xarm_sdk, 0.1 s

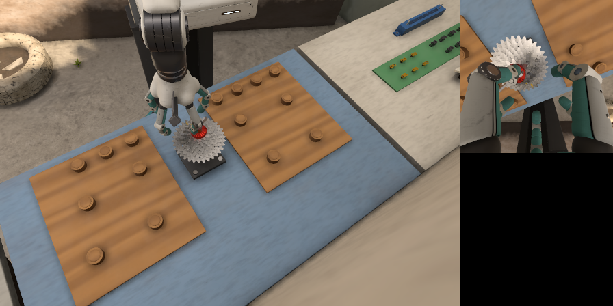R 419 -87 175, 0 0 -100, -92 -38 0, 90, tips 0 -54 147, 50 -16 146, 31 42 147, -31 43 147, -50 -16 147. Base. Camera 850 -138 770, -43 20 -88, 33 94 5
arm.set_servo_cartesian([419.3, -87.0, 175.0, -180.0, 0.2, -67.5])
arm.set_gripper_position(484)
arm.move_thumb(0.0, -54.0, 146.7)
arm.move_index(49.7, -16.0, 146.2)
arm.move_middle(30.7, 42.4, 146.8)
arm.move_ring(-30.9, 42.8, 146.7)
arm.move_little(-50.1, -16.1, 146.7)
base.move(0.0, 0.0, 0.0)

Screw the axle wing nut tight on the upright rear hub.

arm.set_servo_cartesian([399.5, -92.8, 174.3, -180.2, 0.1, -67.6])
arm.set_gripper_position(482)
arm.move_thumb(0.0, -52.9, 146.6)
arm.move_index(50.1, -16.2, 146.3)
arm.move_middle(30.8, 42.7, 146.8)
arm.move_ring(-30.6, 42.6, 146.7)
arm.move_little(-50.3, -16.5, 146.7)
base.move(0.0, 0.1, 0.0)
